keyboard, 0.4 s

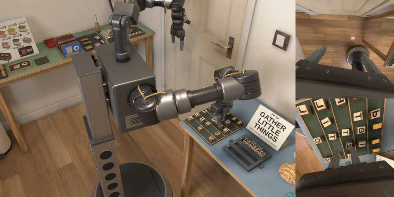R 341 1006 1038, 1 100 0, 85 0 53, 31. L 159 845 1587, 0 100 0, 36 0 -93, 110. Base. Camera 1070, -3 63 78, 100 4 0

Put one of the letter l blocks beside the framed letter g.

R> a70 f1 w67
